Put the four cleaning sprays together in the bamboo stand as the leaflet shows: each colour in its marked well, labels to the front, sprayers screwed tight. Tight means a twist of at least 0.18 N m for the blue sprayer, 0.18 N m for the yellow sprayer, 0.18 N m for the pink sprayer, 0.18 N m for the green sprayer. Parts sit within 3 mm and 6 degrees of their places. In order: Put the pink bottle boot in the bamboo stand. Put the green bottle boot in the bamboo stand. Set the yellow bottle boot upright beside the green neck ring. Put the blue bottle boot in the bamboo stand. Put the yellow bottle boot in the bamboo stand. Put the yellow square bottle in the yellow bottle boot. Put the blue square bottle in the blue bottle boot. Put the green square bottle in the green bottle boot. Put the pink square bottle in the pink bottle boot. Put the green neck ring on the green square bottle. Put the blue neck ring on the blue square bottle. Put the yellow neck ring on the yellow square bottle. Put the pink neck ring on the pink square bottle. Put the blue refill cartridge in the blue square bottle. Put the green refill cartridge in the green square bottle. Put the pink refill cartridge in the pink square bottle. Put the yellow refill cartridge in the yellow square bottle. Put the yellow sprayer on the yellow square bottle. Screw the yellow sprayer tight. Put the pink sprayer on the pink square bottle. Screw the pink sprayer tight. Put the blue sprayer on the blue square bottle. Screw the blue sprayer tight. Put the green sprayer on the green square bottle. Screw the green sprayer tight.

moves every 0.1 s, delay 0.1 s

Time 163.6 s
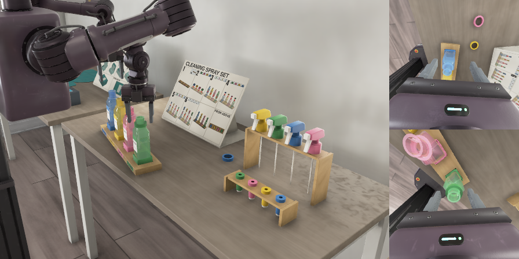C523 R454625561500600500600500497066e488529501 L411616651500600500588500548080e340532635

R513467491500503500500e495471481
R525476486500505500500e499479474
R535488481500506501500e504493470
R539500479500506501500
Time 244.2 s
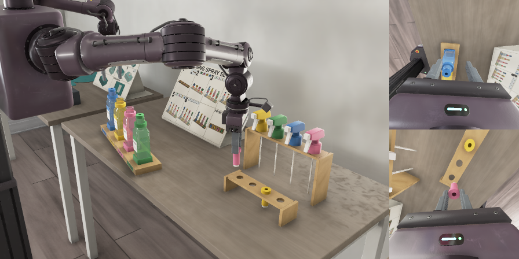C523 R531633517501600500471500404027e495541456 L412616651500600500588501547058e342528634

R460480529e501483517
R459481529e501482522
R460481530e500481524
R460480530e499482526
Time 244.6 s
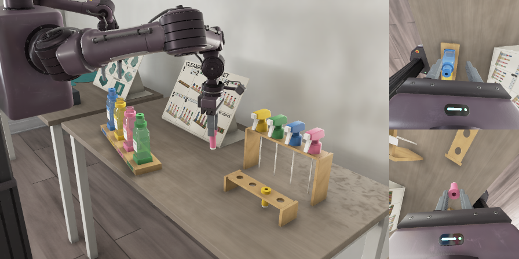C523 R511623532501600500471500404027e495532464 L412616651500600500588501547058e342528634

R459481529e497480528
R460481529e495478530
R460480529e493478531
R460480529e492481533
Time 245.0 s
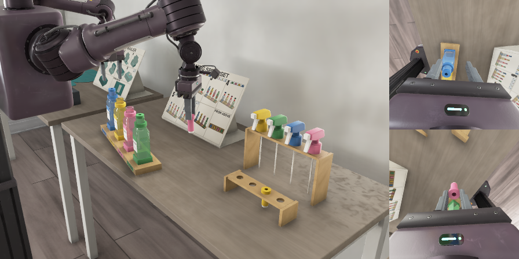C523 R496616544501600500471500404027e493525473 L412616651500600499588501547058e342528634

R460481529e491485534
R460481529e486481535
R460483530e484482536
R459489530e485490538
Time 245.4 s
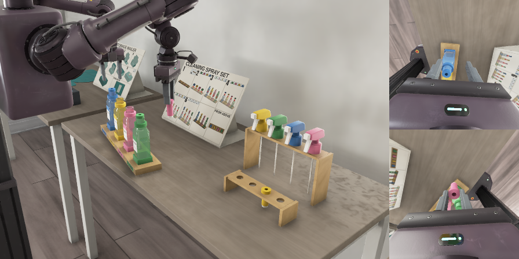C523 R478607558501600500471500404027e488516487 L412616651500600499588501547058e342528634

R458495530e486497539
R458498531e484501540
R458501531e482503541
R458505530e479505541
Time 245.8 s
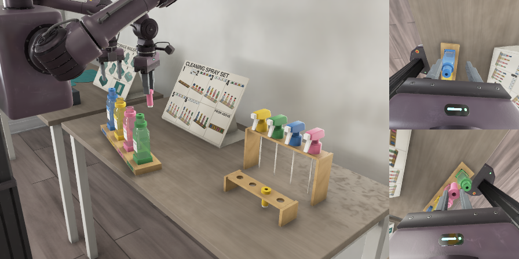C523 R459604572501600500471500404027e481513504 L412616651500600499588501547058e342528634

R463507526500500500500
R471508520
R481507513
R491504506
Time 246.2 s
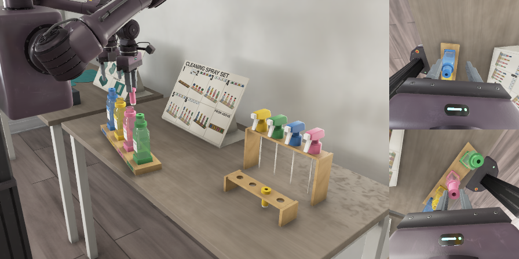C523 R442608585501600499471499404027e471516521 L411616652500600499588500547058e342528634

R496501501
hold
hold
hold
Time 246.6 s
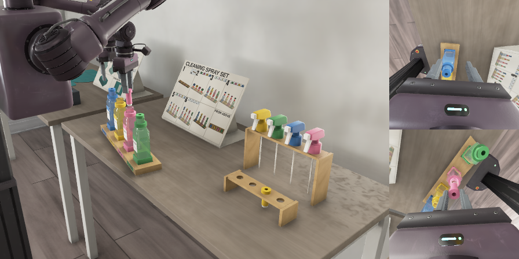C523 R440609586500600500471500404027e471516522 L412616651500600499588501547058e342528634

hold
hold
R501500498
R502500497
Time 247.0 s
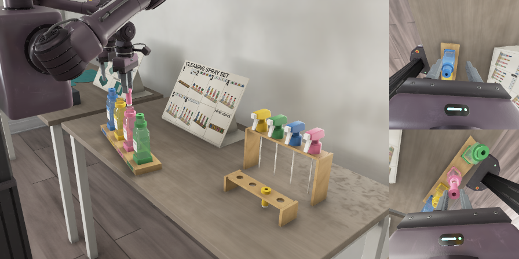C523 R440609587500600500471500404027e471516522 L412616651500600499588501547058e342528634

hold
hold
hold
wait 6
R499501498
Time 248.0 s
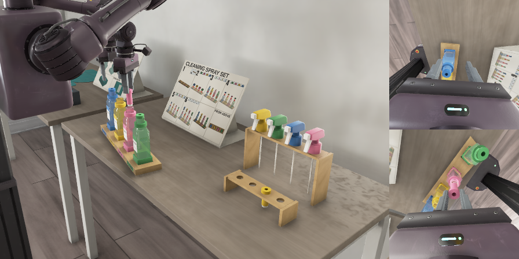C523 R441609586500600500471500404027e471516522 L412616651500600499588501547058e342528634

R499503498
R499506498
R500508498
R500514498
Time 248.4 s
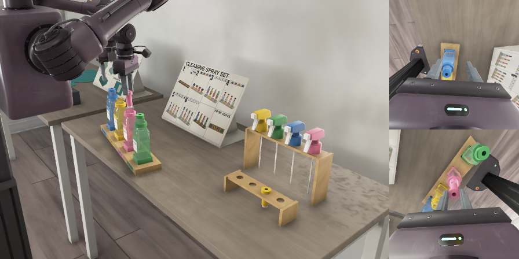C523 R440611586500600500471500404027e471517522 L412616651500600499588501547058e342528634

R500520498
R500523498
R500521499
R500514499
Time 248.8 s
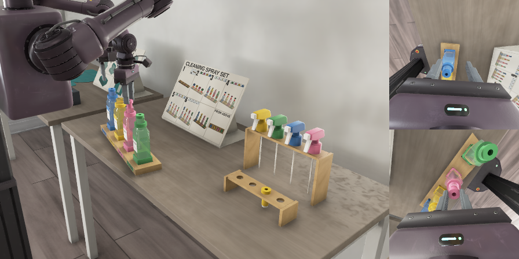C523 R440620586500600499471500404027e472522524 L412616651500600499588501547058e342528634

R499507498
hold
hold
hold
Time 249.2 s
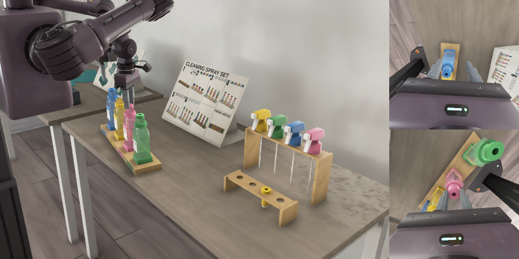C523 R440623586500600500471500404027e473524525 L412616651500600499588501547058e342528634

R500500499500500500523
hold
R500499498
hold
hold
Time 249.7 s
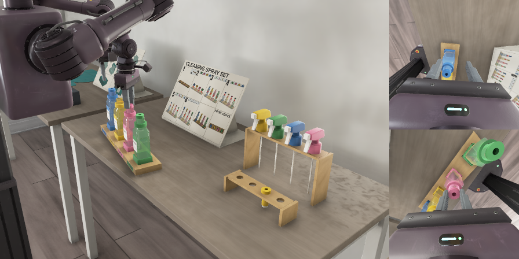C523 R440623586500600500471500404030e473524525 L412616651500600499588501547058e342528634

hold
R500497498
R501487497
R504477495e501486491
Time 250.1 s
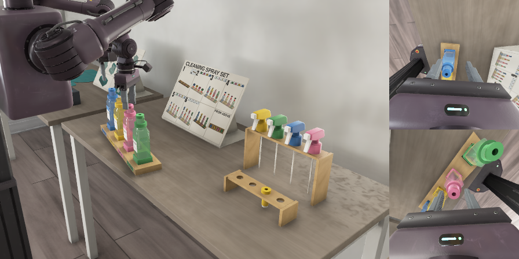C523 R441623586500600500471500404050e473524525 L412616651500600499588501547058e342528634

R517479485e509485481
R531487473e518490471
R539495467e522495465
R542500466e522498463
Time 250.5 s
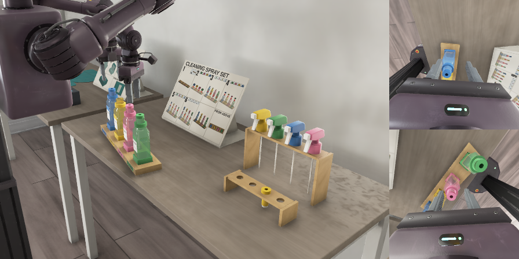C523 R448615580501600500471500404050e477518516 L411616651500600499588500547058e342528634

R542504465e520501463
R540506466e517502464
R540507466e514503464
R541507465500501500500e512504464
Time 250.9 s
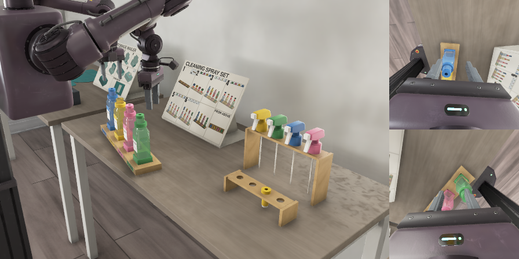C523 R469617563500600500471500404050e488518494 L412616651500600499588501547058e342528634

R541511465e510506467
R541514467500500500500
R540516467e509516471
R539517467e509520471
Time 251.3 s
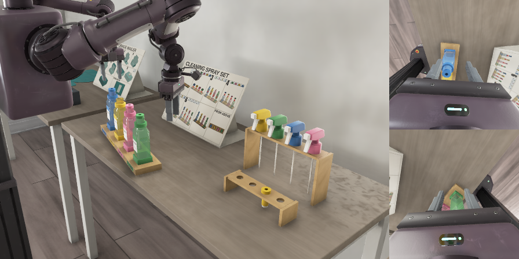C523 R485621551500600500470500404050e491521483 L412616651500600499588500547058e342528634

R539517467e508523471
R540516467e506523473
R539516466e502515478
R539516467e501514481
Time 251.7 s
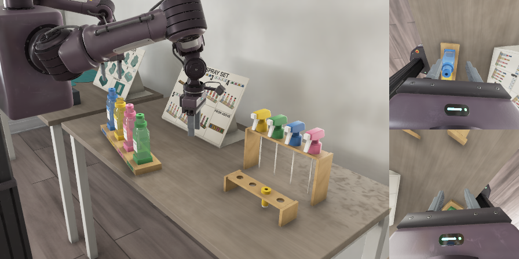C523 R506630535499600500470500404050e495531466 L412616651500600499588501547058e342528634

R540516468e502520484
R539517467
R539517467e501518490
R539516467
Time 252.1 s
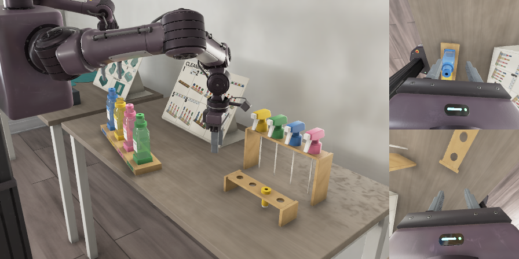C523 R524638520499600500471500404050e495539458 L412616651500600499588500547058e342528634

R539516467
R539515468e502516501
R539515468e503519506
R537516469e504516509
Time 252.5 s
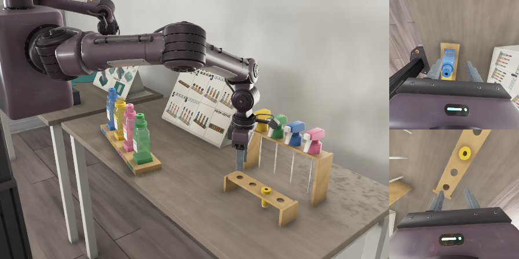C523 R542645506499600500470500404050e495546457 L412616651500600500588501547058e342528634

R531513475
R522509481
R513504489
R506501494
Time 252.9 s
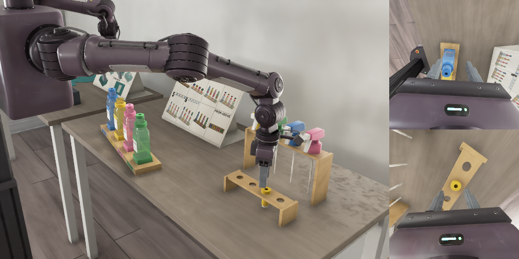C523 R554651496499600500471500404050e496549460 L412616651500600500588501547058e342528634

R501500498
hold
hold
hold
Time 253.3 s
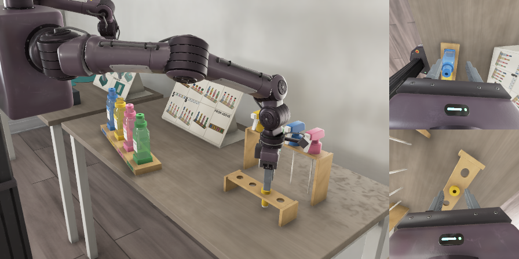C523 R556652495500600500471500404050e497550461 L412616651500600500588501547058e342528634

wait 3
R497498500
hold
hold
R499499500
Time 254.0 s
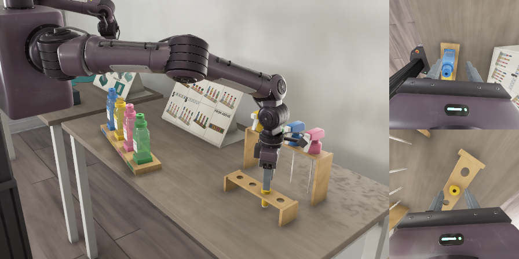C523 R556651495500600500470500404050e497550461 L412616651500600500588501547058e342528634

hold
R498502500
R496507499
R496510498
R498510498
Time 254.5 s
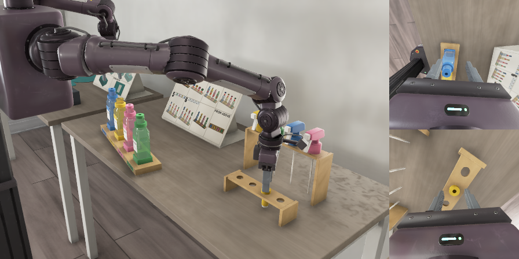C523 R555654495500600500470500404050e497551461 L412616651500600500588501547058e342528634

R499508500
R498505500
R498503500
hold
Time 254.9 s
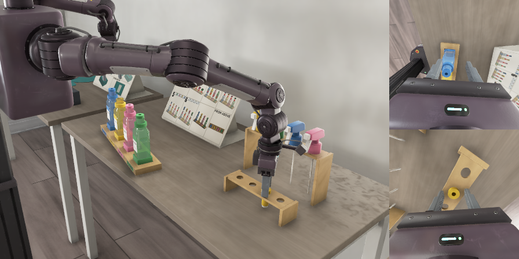C523 R555657495500600500470500404050e497553462 L412616651500600500588501547058e342528634

hold
hold
R499499499500500500471
hold
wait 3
